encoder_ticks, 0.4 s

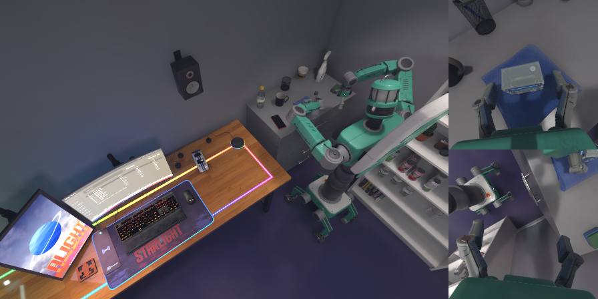R joints 122 41 70 120 -68 -81 22, 404 -198 300, 0 0 -100, 78 -63 0, 116. L joints 94 -1 68 85 -139 -53 89, 609 -120 169, 70 -30 -64, -40 -92 0, 92. Torso joints 315. Base. Camera -334 1112 1581, 52 -23 -82, -48 -87 -6
3437,2515,2847,3415,1272,1130,2300,116,3123,2039,2817,3010,469,1443,3062,92,315,0,0,2048

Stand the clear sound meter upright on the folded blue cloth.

3432,2515,2843,3419,1264,1136,2303,116,3127,2064,2836,3063,460,1409,3068,92,321,0,0,2048
